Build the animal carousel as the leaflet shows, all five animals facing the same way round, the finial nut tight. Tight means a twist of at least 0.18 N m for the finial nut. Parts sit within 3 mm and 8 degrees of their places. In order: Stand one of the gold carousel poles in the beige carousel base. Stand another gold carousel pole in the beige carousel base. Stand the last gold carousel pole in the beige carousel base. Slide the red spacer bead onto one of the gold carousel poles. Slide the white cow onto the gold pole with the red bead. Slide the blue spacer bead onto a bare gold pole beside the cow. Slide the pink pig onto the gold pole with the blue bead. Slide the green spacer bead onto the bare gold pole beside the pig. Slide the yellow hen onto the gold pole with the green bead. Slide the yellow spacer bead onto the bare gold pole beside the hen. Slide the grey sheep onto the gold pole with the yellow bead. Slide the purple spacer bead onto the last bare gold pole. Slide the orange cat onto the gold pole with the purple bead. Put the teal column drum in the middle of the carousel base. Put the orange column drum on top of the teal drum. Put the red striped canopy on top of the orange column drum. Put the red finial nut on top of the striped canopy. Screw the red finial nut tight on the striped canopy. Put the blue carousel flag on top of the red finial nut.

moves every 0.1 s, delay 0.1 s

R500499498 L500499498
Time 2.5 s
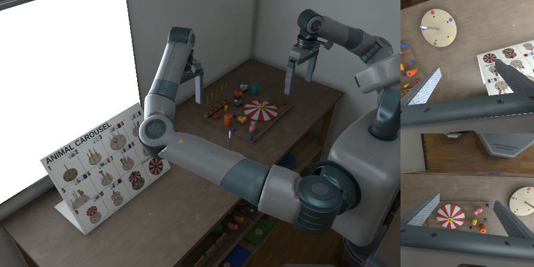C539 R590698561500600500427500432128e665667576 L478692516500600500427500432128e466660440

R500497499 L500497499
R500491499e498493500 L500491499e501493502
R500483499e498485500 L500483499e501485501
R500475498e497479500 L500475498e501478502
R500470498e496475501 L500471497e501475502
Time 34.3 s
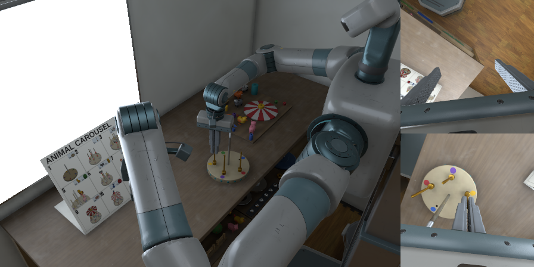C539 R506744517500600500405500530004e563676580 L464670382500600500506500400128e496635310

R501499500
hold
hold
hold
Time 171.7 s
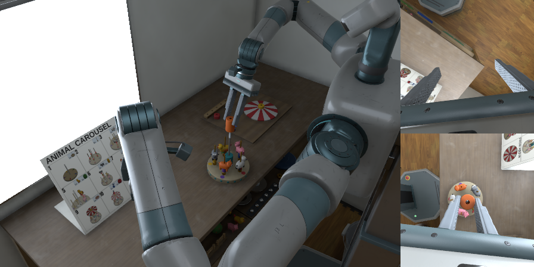C539 R520705515477595479433500574032e584628598 L464670382500600500506500400128e496635310

R502501501
R503502502
R503504502
R503504502
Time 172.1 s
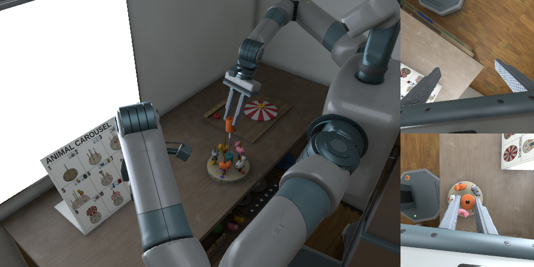C539 R520706516477595479433500574032e585628598 L464670382500600500506500400128e496635310

R502505501
R502505500
R501505500
R501504500
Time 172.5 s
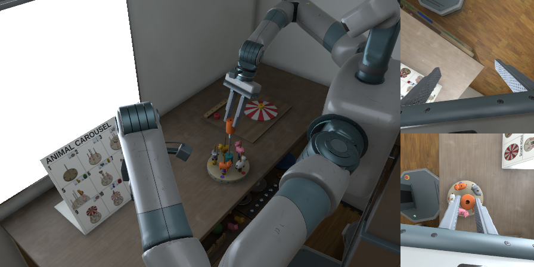C539 R520708516477595479433500574032e585630598 L464670382500600500506500400128e496635310

R501502501
R502501501
hold
hold
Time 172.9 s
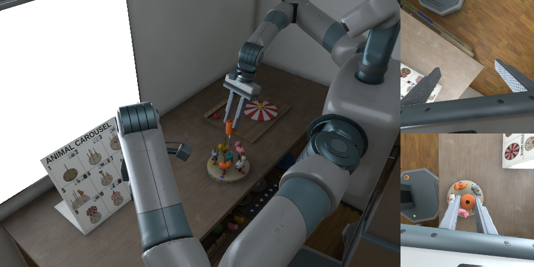C539 R520709516477595479433500574032e585630598 L464670382500600500506500400128e496635310

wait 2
R501508500
R502519500
R502529500e495518499
R502534500e495521499
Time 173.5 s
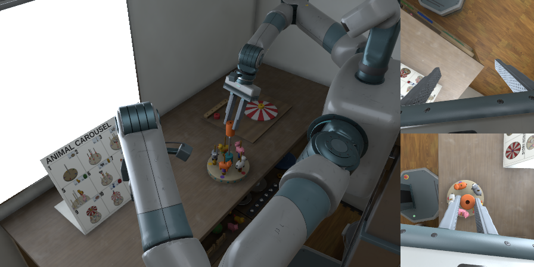C539 R520714516477595479433500574032e584634598 L464670382500600500506500400128e496635310

R502535500e495523499
R503536500e497524499
R503536501
R502536501
